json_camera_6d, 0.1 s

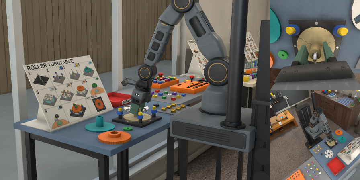R 7 90 1671, -25 91 32, 41 -19 89, 46. Base. Camera 496, 0 -98 -22
{"arm": {"position": [0.007, 0.090, 1.671], "rotation": [-0.874, -0.357, 0.329, 0.414, -0.194, 0.889], "gripper": 0.046}, "base": [0.000, 0.000, 0.000]}

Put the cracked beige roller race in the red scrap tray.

{"arm": {"position": [0.007, 0.093, 1.671], "rotation": [-0.873, -0.359, 0.329, 0.414, -0.194, 0.889], "gripper": 0.006}, "base": [0.000, 0.000, 0.000]}
